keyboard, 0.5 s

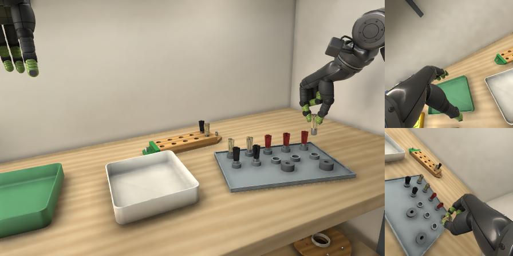R 278 208 611, -1 100 0, -51 0 86, 2, tips 15 35 124, 16 58 125, 7 45 62, -10 43 56, -22 42 51. L -278 33 459, 0 100 0, 57 0 -82, 96, tips 15 12 123, 21 -106 124, 4 -106 125, -13 -107 122, -28 -104 102. Camera 322, -2 33 94, 100 7 0

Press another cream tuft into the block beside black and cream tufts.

R> a71 r9 w42 q9 x2 L> w1
